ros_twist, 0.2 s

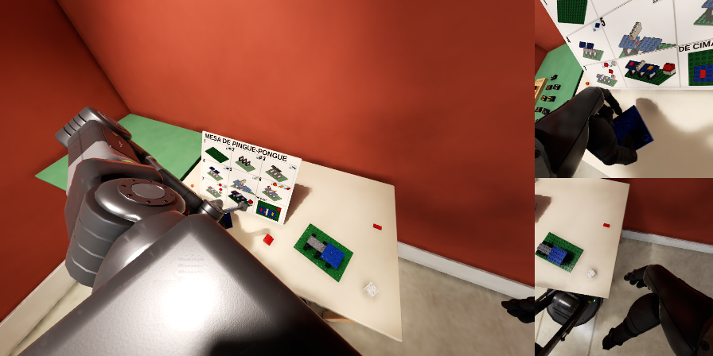R 332 -329 308, -57 29 -77, 82 8 -57, 96, tips 15 -12 123, 21 106 124, 4 106 125, -13 107 122, -28 104 102. L 164 374 75, -6 -9 -99, -55 -83 10, 24, tips 16 -20 107, 17 -72 107, 6 -45 63, -10 -42 56, -22 -42 51. Base. Head 40 52. Camera 47 48 722, 47 39 -79, 64 -77 0

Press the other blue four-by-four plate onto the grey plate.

right_twist: {linear: {x: 0.000, y: 0.000, z: 0.000}, angular: {x: 0.00, y: 0.00, z: 0.00}}
right_gripper: {position: 0.096}
right_thumb: {thumb_x: 0.000, thumb_y: 0.000, thumb_z: 0.000}
right_index: {index_x: 0.000, index_y: 0.000, index_z: 0.000}
right_middle: {middle_x: 0.000, middle_y: 0.000, middle_z: 0.000}
right_ring: {ring_x: 0.000, ring_y: 0.000, ring_z: 0.000}
right_little: {little_x: 0.000, little_y: 0.000, little_z: 0.000}
left_twist: {linear: {x: 0.036, y: -0.114, z: 0.017}, angular: {x: 0.01, y: -0.01, z: -0.32}}
left_gripper: {position: 0.009}
left_thumb: {thumb_x: 0.000, thumb_y: 0.000, thumb_z: 0.000}
left_index: {index_x: 0.000, index_y: 0.000, index_z: 0.000}
left_middle: {middle_x: 0.000, middle_y: 0.000, middle_z: 0.000}
left_ring: {ring_x: 0.000, ring_y: 0.000, ring_z: 0.000}
left_little: {little_x: 0.000, little_y: 0.000, little_z: 0.000}
cmd_vel: {linear: {x: 0.000, y: 0.000}, angular: {z: 0.00}}
head: {pan: 0.00, tilt: 0.00}
